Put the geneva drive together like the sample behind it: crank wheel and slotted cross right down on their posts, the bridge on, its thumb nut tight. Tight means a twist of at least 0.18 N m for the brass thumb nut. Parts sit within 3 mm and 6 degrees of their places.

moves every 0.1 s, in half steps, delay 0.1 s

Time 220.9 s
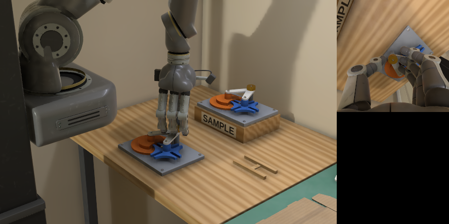C524 R504652569498600492476492403035t500470676i530527678m500528678r470527678e510502519

R500500500
Rt500504500i500497500m500496500r500497500
Rt500511500i500489500m500489500r500490500
Rt500505499i500498500m500498500r500498500
Rt500512497i500495499m500495499r500495499
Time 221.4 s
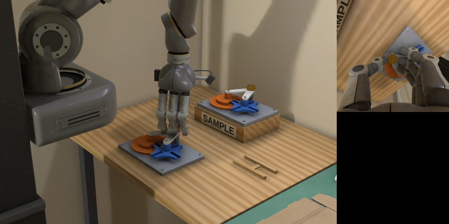C524 R504652569498600492476492403024t500475676i530522678m500523678r470522678e510502519

Rt500517493i500493497m500492497r500493497
Rt500518492i500492497m500490496r500491497
Rt500518493i500492498m500487496r500492498
hold
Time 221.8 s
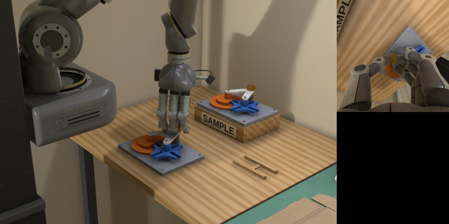C524 R505652570498600492476492403021t500479675i530515675m500524677r470515675e510502519

Rt500516494
Rt500516494m500485496
Ri500499500r500499500
Rt500517494
hold
R498500496500502500500
R498500496500508500500
